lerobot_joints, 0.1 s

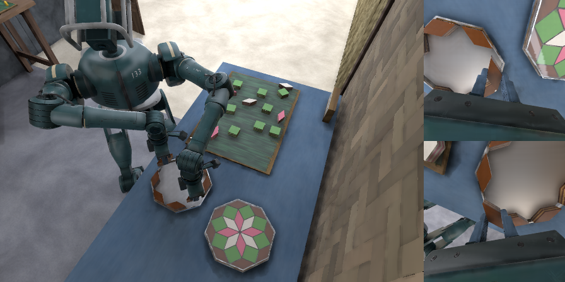R joints 118 0 -111 90 -60 71 -7, 394 72 75, 0 0 -100, 100 -6 0, 28. L joints 106 20 -110 65 -70 84 127, 575 134 74, 0 0 -100, 100 -7 0, 28. Torso joints 254. Base. Camera 961 56 902, -56 21 -80, 35 94 0
{"right_j1.pos": 118.2, "right_j2.pos": -0.3, "right_j3.pos": -111.0, "right_j4.pos": 89.8, "right_j5.pos": -60.1, "right_j6.pos": 71.5, "right_j7.pos": -6.6, "right_grip.pos": 25, "left_j1.pos": 106.3, "left_j2.pos": 19.8, "left_j3.pos": -109.8, "left_j4.pos": 64.6, "left_j5.pos": -70.0, "left_j6.pos": 84.3, "left_j7.pos": 127.2, "left_grip.pos": 25, "t1.pos": 253.7, "forward.pos": 0.0, "left.pos": 0.0, "turn_left.pos": 0.0}

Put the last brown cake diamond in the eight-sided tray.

{"right_j1.pos": 117.4, "right_j2.pos": -0.4, "right_j3.pos": -111.6, "right_j4.pos": 89.7, "right_j5.pos": -60.7, "right_j6.pos": 70.9, "right_j7.pos": -6.7, "right_grip.pos": 20, "left_j1.pos": 105.5, "left_j2.pos": 19.6, "left_j3.pos": -110.0, "left_j4.pos": 64.3, "left_j5.pos": -70.3, "left_j6.pos": 83.7, "left_j7.pos": 127.6, "left_grip.pos": 20, "t1.pos": 253.7, "forward.pos": 0.0, "left.pos": -0.1, "turn_left.pos": 0.0}
